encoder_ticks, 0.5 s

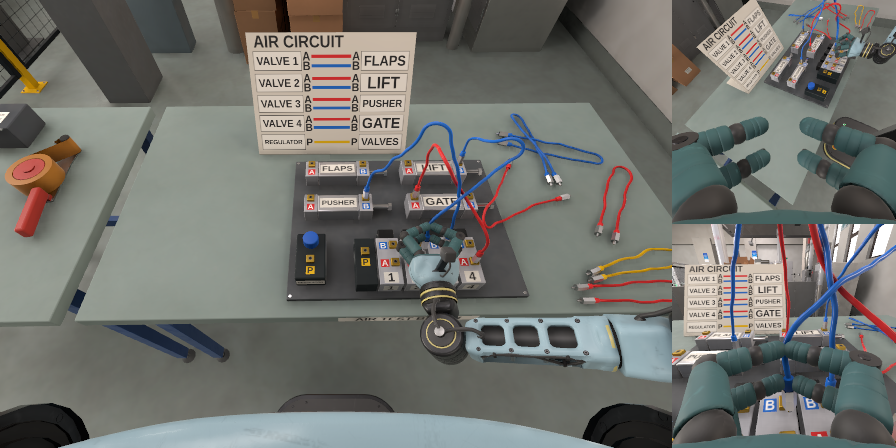R joints 37 50 -101 114 -58 -83 -153, 459 -178 952, 100 -3 -5, -3 -100 0, 0, tips 19 -6 109, 19 8 109, -19 15 106, -19 -6 109. L joints 60 120 -51 114 149 -67 20, 382 382 1240, 45 -60 -66, -86 -50 -13, 26, tips 19 21 109, 19 -21 109, -19 -21 109, -19 21 109. Torso joints 792. Base. Head 0 57. Camera 122 2 1479, 54 0 -84, 0 -100 0
2473,2618,901,3340,1390,1103,305,0,19,-6,109,19,8,109,-19,15,106,-19,-6,109,2726,3410,1465,3344,3740,1290,2271,26,19,21,109,19,-21,109,-19,-21,109,-19,21,109,792,0,0,2048,2048,2698

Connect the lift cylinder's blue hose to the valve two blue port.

2487,2608,920,3319,1419,1127,302,0,19,4,101,19,-7,97,-19,4,99,-19,6,98,2727,3410,1463,3344,3741,1290,2270,26,19,21,109,19,-22,109,-19,-22,109,-19,22,109,792,0,0,2048,2047,2697
